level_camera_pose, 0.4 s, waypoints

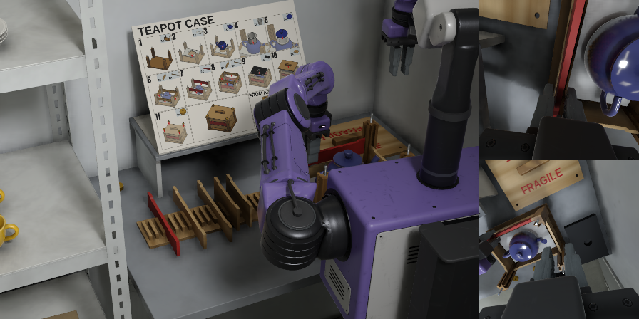R 389 832 1696, 0 100 0, 98 0 20, 18. L 180 1035 1628, 0 100 0, 41 0 -91, 18. Base. Camera 1133, 0 54 84, 100 -1 0
R597708674500600500598500520018 L545759657500600500541500409018 B500500500

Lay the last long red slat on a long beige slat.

L544743656500600500544500410018
